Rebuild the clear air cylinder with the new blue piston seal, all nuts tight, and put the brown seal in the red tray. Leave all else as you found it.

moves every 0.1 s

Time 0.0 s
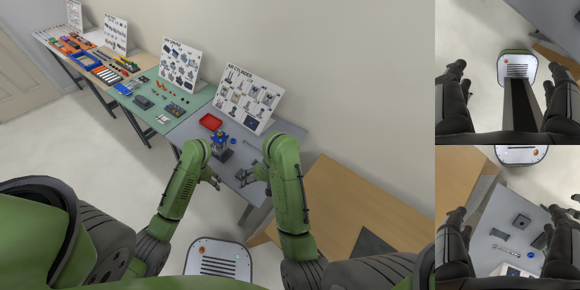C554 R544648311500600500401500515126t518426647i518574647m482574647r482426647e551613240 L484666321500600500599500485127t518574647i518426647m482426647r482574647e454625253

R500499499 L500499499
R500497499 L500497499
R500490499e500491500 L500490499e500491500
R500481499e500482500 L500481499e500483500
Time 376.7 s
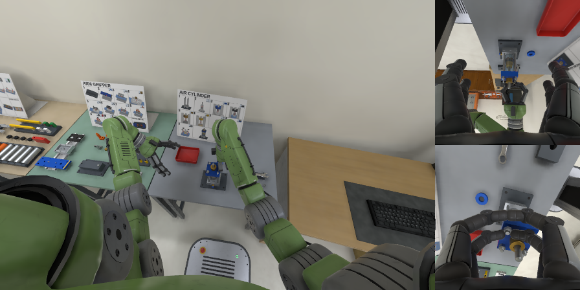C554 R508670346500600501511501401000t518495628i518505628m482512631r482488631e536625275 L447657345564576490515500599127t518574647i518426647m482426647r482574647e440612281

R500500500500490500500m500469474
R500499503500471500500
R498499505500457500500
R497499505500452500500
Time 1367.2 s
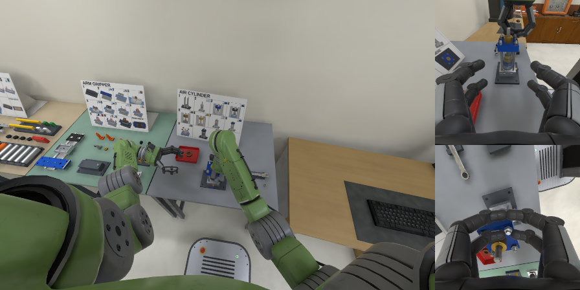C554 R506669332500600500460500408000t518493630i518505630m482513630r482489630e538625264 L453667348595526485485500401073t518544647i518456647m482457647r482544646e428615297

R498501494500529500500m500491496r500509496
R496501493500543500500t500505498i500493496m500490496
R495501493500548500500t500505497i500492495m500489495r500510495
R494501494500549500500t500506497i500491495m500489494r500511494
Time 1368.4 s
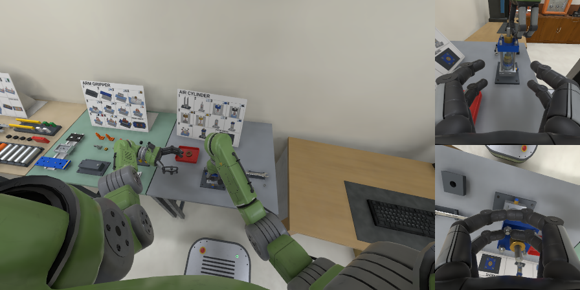C554 R502669329500600500401500489000t518494630i518505629m482512631r482488631e537630264 L453667348595526485485500401073t518544647i518456647m482457647r482544646e427615297

Ri500485490m500482489r500519489
Rt500508494i500487491m500484490r500517490
Rt500501498i500496496m500492495r500509495
Rt500493500i500507500m500501499r500500499
Rt500491501i500511501m500504500r500497500
Ri500510502m500505500r500496500
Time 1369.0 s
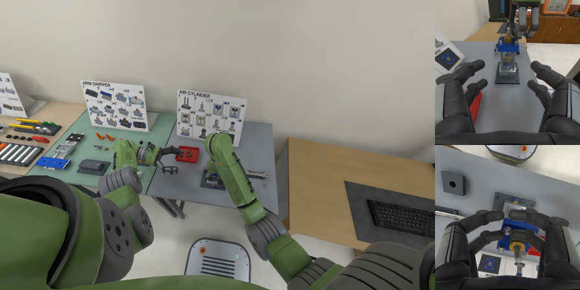C554 R502670329500600500401500489008t518487630i518512630m482513630r482486630e537630264 L453667348595526485485500401073t518544647i518456647m482457647r482544646e428615297

Rt500496501r500496501
Rm500502501
R501499499m500500501r500499500
R503499500500490500500m500499500r500501500
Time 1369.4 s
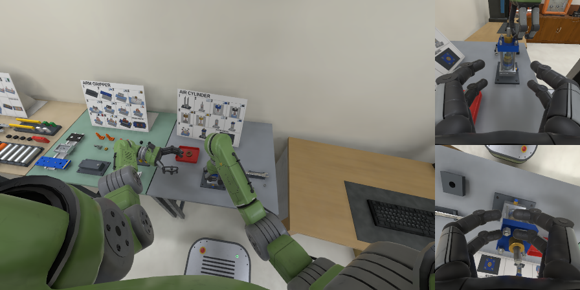C554 R502670329500600500401500488015t518485631i518515631m482516631r482484631e537630264 L453667348595526485485500401073t518544647i518456647m482457647r482544646e428615297

R505499500500471500500r500501500
R507499501500457500500
R508499503500452500500
R507499504500451500500
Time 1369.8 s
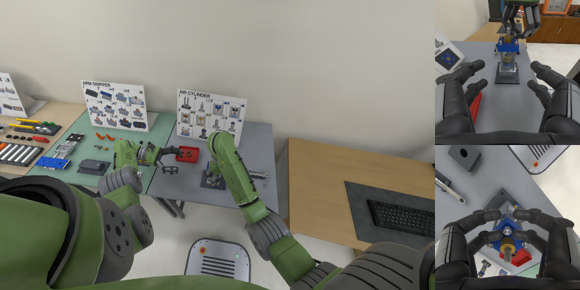C554 R505670330500600499425500434015t518485631i518515631m482515631r482484631e538628264 L453667348595526485485500401073t518544647i518456647m482457647r482544646e428615297

R506500504500451500500
R504499504501462500500
R503499502501481500500
hold
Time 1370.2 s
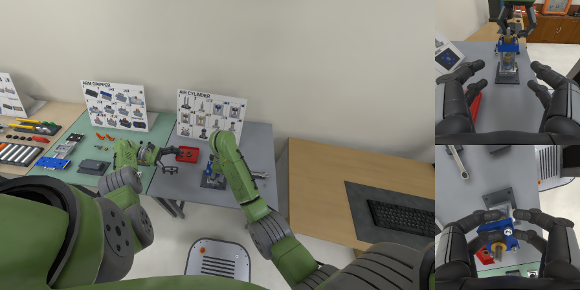C554 R506670332500600500460500408015t518485631i518515631m482515631r482484631e538626264 L453667348595526485485500401073t518544647i518456647m482457647r482544646e428615297

R501499498500500500500
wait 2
Rt500505500i500495500m500495500r500505500
hold
Ri500495500m500495500r500505500
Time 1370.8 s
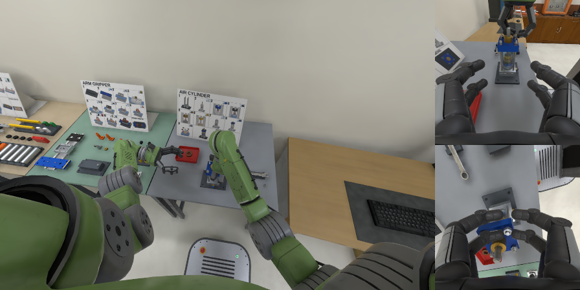C554 R506670332500600500460500408008t518488631i518512631m482513631r482487631e538626264 L453667348595526485485500401073t518544647i518456647m482457647r482544646e428615297

Rt500503500i500495500m500500499r500501500
Rt500503500i500495500m500500499r500500499
Rt500504500i500495500r500500499
Rt500504500i500496500
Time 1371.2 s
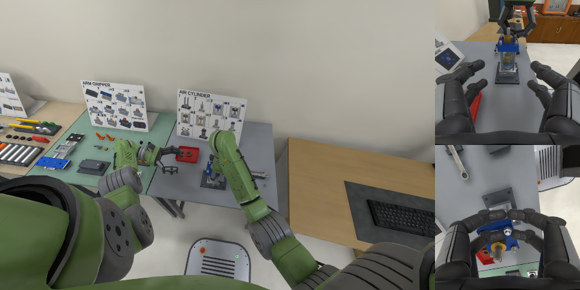C554 R506669332500600500460500408000t518491631i518508631m482513631r482487631e538626264 L453667348595526485485500401073t518544647i518456647m482457647r482544646e428615297

Rt500504500i500497500
Rt500502497i500495496m500494497r500506497
Rt500501497
Rt500502498i500493496m500493498r500506498
R500500499t500503499m500493498r500507498
R499500497500510500500t500504498i500494497m500493497r500507497
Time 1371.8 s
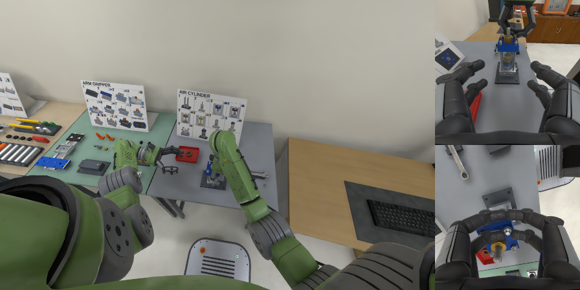C554 R506669332500600500460500408000t518493630i518505630m482512631r482488630e538625264 L453667348595526485485500401073t518544647i518456647m482457647r482544646e428615297

R498501495500529500500i500493496m500492496r500508496
R496501494500543500500t500505497i500492495m500491495r500509495
R495501493500548500500i500491495m500490495r500510495
R494501494500549500500t500506497r500511495
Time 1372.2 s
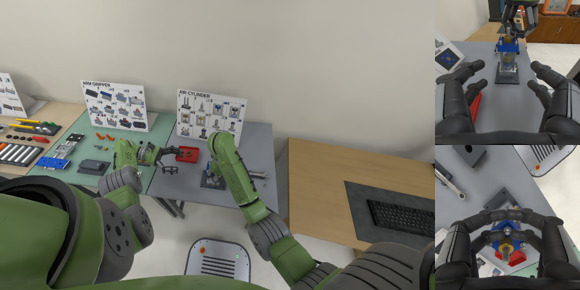C554 R504669330500600500420500440000t518493630i518505630m482512631r482488631e538628264 L453667348595526485485500401073t518544647i518456647m482457647r482544646e427615297

R493501495500549500500t500506496i500490494m500489494r500512494
R494501496499539500500t500507496i500489493m500488493r500513493
R497501498499520500500m500487493
Rt500508495i500488492m500487492r500514492
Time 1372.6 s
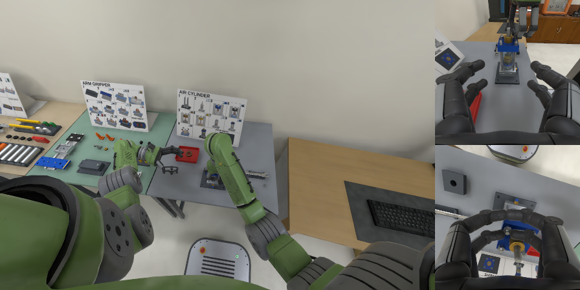C554 R502669329501600500401501488000t518493630i518505630m482511630r482488631e537630264 L453667348595526485485500401073t518544647i518456647m482457647r482544646e427615297

R500501498500501500500i500487492m500486492r500515492
Rt500509494i500486491m500485491r500516491
Ri500486490
Rt500508495i500488492m500486492r500515492
Rt500501498i500497496m500493496r500508496
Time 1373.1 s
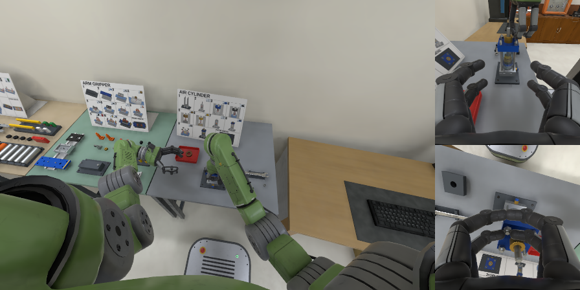C554 R502669329501600500401501489000t518494630i518504630m482511630r482488631e537630264 L453667348595526485485500401073t518544647i518456647m482457647r482544646e428615297

Rt500493500i500507500m500501499r500500499
Rt500491501i500511501m500504500r500497500
Rm500505500r500496500
Rm500504501
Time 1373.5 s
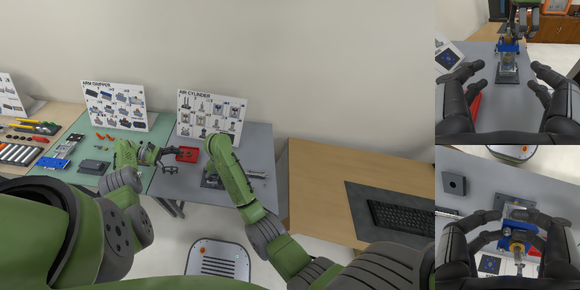C554 R502670329501600500401501489013t518485631i518514631m482515630r482485630e537630264 L453667348595526485485500401073t518544647i518456647m482457647r482544646e428615297

hold
hold
R503499500500489501500r500501500
R505499500500471501500r500501500
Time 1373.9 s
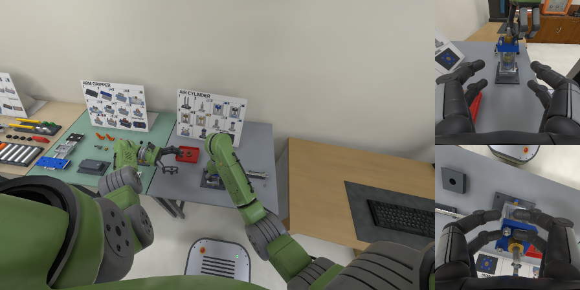C554 R503670329500600500402500478015t518484631i518515631m482516631r482484630e537630264 L454667348595526485485500401073t518544647i518456647m482457647r482544646e428615297

R507499501500457500500
R508499502500452500500
R507499504500451500500
R505500505500451500500
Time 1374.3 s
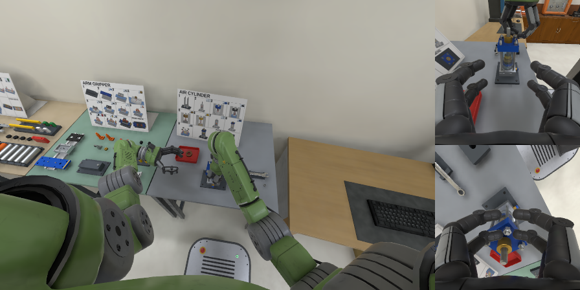C554 R505670331500600500431500427015t518484631i518515631m482516631r482485630e538627264 L453667348595526485485500401073t518544647i518456647m482457647r482544646e428615297

R504499504500462500500
R503499501501481500500
R501499499
hold
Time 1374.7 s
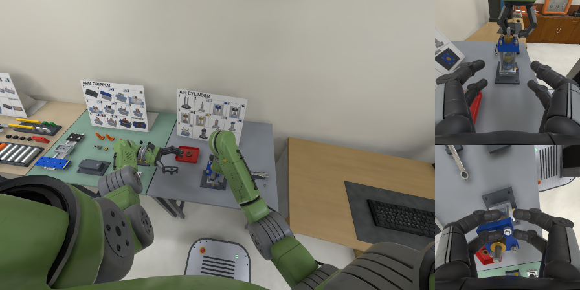C554 R506670332500600500460500408015t518484631i518515631m482516631r482485630e538626264 L453667348595526485485500401073t518544647i518456647m482457647r482544646e428615297

R501499499500500500500
hold
hold
Rt500505500i500495500m500495500r500505500
hold
